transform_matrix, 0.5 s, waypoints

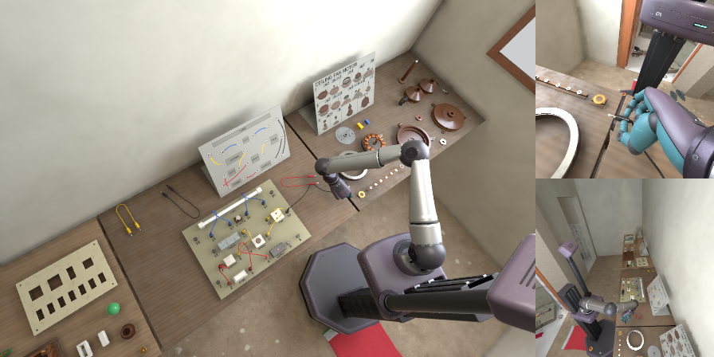R 433 46 57, 12 -43 -89, -96 -26 0, 1, tips 18 35 106, 19 56 107, 7 45 63, -10 43 56, -22 42 51. Base. Camera 106 670 1323, 35 -21 -91, -31 -95 9
matrix: 0.233 -0.965 0.121 0.433 -0.862 -0.262 -0.434 0.046 0.450 -0.003 -0.893 0.057; gripper: 0.001; thumb: 0.018 0.035 0.106; index: 0.019 0.056 0.107; middle: 0.007 0.045 0.063; ring: -0.010 0.043 0.056; little: -0.022 0.042 0.051
base: 0.000 0.000 0.000

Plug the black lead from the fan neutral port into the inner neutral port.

matrix: 0.147 -0.987 0.068 0.408 -0.893 -0.162 -0.419 0.091 0.425 0.001 -0.905 0.156; gripper: 0.000; thumb: 0.019 0.045 0.100; index: 0.021 0.047 0.102; middle: 0.007 0.045 0.062; little: -0.021 0.042 0.052
